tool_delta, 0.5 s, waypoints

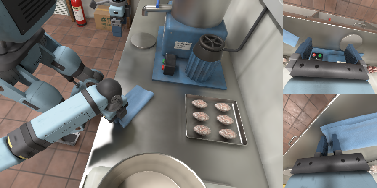R -72 563 311, 4 100 6, 62 -7 78, 18. L -78 403 674, 0 100 0, 14 0 99, 94. Camera 576, 4 80 60, 100 -5 0

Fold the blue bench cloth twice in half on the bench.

R500501503500500499491 L499500500500500500500
